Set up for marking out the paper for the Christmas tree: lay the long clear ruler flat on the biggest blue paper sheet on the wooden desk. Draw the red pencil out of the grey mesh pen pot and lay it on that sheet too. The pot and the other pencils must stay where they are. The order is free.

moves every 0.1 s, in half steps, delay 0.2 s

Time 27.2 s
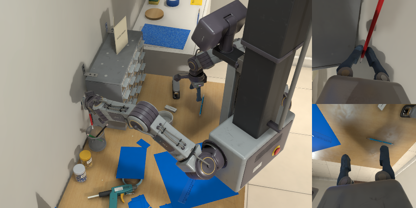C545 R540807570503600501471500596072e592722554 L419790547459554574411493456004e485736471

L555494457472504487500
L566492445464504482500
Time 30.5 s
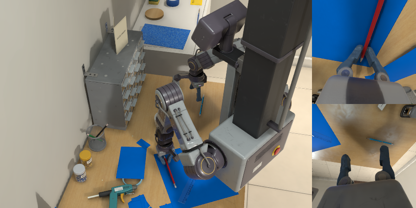C545 R540807570503600501471500596072e592722554 L504849506503600493405501470004e507735493

hold
hold
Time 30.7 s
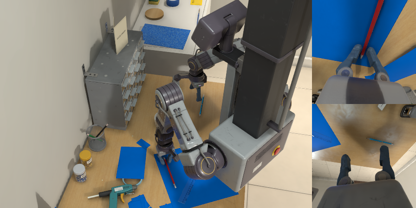C545 R540807570503600501471500596072e592722554 L504849506503600493405501470016e507735493

L500496500
L500486500
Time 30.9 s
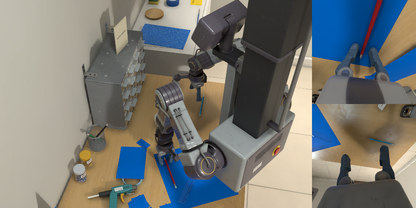C545 R540807570503600501471500596072e592722554 L504849506503600493405501470024e507735493

L498470501
L494452500500500500505
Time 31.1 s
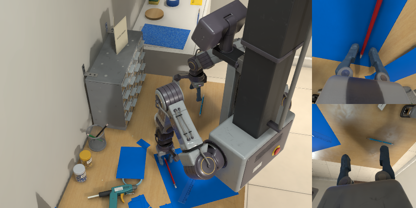C545 R540807570503600501471500596072e592722554 L504848506503600493405501470024e507735493

L484436494
L472424487
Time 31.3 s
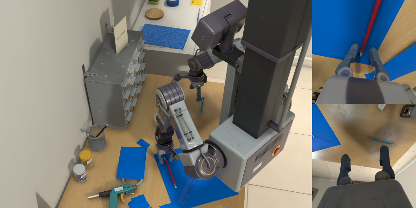C545 R540807570503600501471500596072e592722554 L504846506503600493405501470024e508733492

L460414480
L450410474500500500497
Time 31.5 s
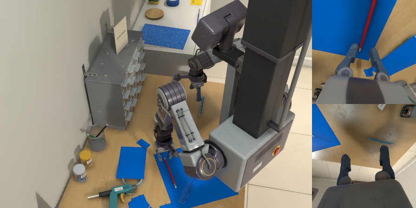C545 R540807570503600501471500596072e592722554 L503840505503600494405501470028e509729488

L447410471
L445412471
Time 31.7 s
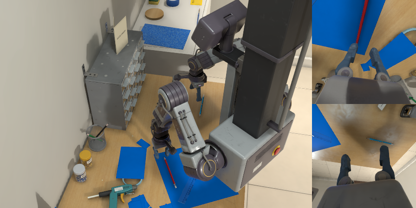C545 R540807570503600500471500596072e592722555 L499832504503600494405501470029e510724483

L452424473
L462442481
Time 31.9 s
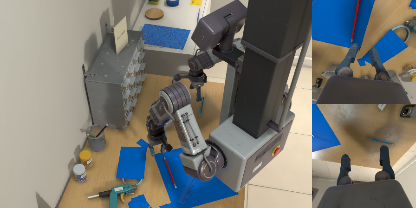C545 R540807570503600500471500596072e592722555 L494825501503600494405501470026e511719476

L474462488
L486480493
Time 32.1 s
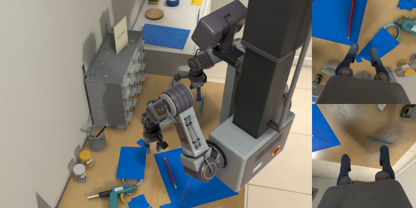C545 R540807570503600500471500596072e592722555 L490818499503600494405501470026e513716470

hold
hold
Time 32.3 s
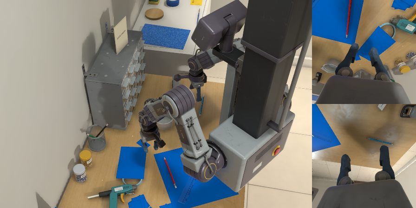C545 R540807570503600500471500596072e592722555 L488815498503600494405501470026e514715467

hold
hold
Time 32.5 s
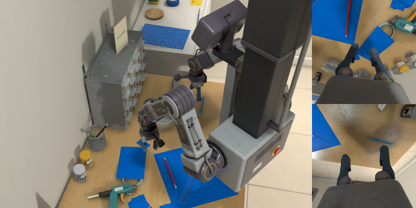C545 R540807570503600501471500596072e592722554 L488815498503600494405501470026e514714467

hold
hold
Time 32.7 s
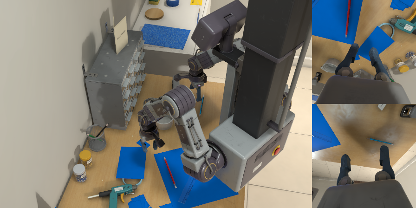C545 R540807570503600501471500596072e592722554 L488815498503600494405501470026e514714467

hold
hold
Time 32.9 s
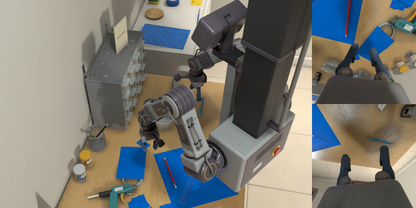C545 R540807570503600501471500596072e592722554 L488815498503600494405501470026e514714467

hold
hold
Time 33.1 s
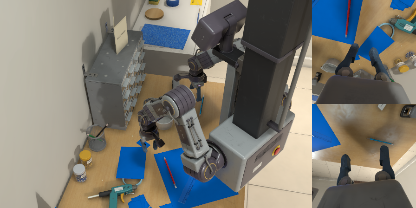C545 R540807570503600501471500596072e592722554 L488815498503600494405501470026e514714467

done
